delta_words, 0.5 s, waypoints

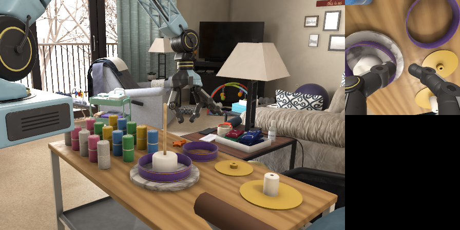R 56 294 1148, 4 99 -13, 96 0 27, 20, tips 0 -23 176, 30 125 157, 0 20 178, -30 125 157. Camera 473, 0 24 97, 100 -1 0

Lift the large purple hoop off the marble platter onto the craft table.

R right 44 down 15 near 87 tipaway 6 cw 32 tipleft 5 close 1t500500500i500500500m500501501r500500499
